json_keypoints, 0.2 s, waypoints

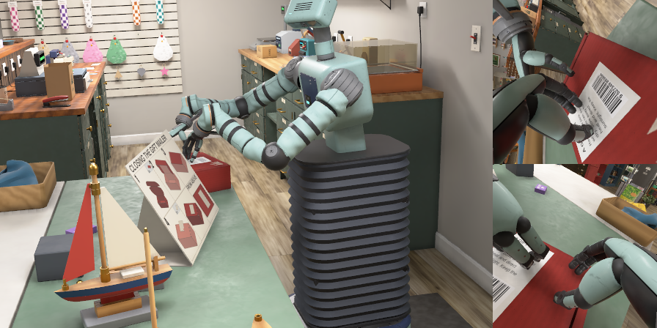R 593 -123 101, -12 41 -91, 96 29 0, 38, tips 13 14 105, 18 65 105, 4 65 105. L 563 -43 101, 34 5 -94, -29 96 -5, 28, tips 12 -19 104, 18 -60 105, 3 -60 106. Base. Camera 793 2132 664, -19 -95 -26, -98 21 -4
{"right": {"points": [607.2, -171.6, 210.1, 565.1, -131.3, 101.3, 620.5, -114.6, 101.4], "thumb": [12.9, 14.2, 104.9], "index": [17.7, 64.8, 105.3], "middle": [3.9, 64.7, 104.8]}, "left": {"points": [523.2, -49.9, 213.5, 556.5, -20.3, 99.5, 570.5, -66.6, 101.9], "thumb": [12.3, -18.8, 104.3], "index": [17.8, -59.7, 105.1], "middle": [3.4, -59.9, 105.5]}, "base": [0.0, 0.0, 0.000]}

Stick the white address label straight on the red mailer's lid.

{"right": {"points": [608.6, -171.4, 206.3, 565.5, -131.4, 97.8, 620.7, -114.7, 97.4], "thumb": [13.1, 14.3, 105.0], "index": [17.8, 64.2, 105.4], "middle": [3.7, 64.1, 105.1]}, "left": {"points": [540.4, -45.0, 218.9, 573.7, -15.7, 104.8, 587.7, -61.9, 107.2], "thumb": [13.5, -19.0, 104.7], "index": [17.8, -59.1, 105.8], "middle": [3.4, -59.8, 105.6]}, "base": [0.1, 0.0, 0.000]}
